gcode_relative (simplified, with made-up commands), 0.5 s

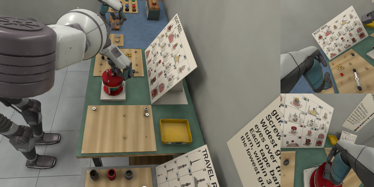R 644 -10 106, 0 0 -100, 76 -65 0, 2, tips 24 42 132, 27 73 134, 8 54 92. L 606 304 188, 0 0 -100, -100 0 0, 13, tips 24 -35 134, 26 -81 135, 9 -54 93. Base. Camera 643 -603 728, 11 62 -78, 99 -7 8

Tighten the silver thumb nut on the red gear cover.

T1 G91 G1 X-0.6 Y1.3 Z-0.1 A0.4 B-0.1 C-22.6 S0.0
T1 M100 (thumb) 1.2 8.8 -4.1
T1 M100 (index) 1.4 -8.0 -3.5
T1 M100 (middle) 0.1 0.1 -5.2
T2 G91 G1 X0.0 Y0.0 Z0.0 A0.0 B0.0 C0.0 S13.3
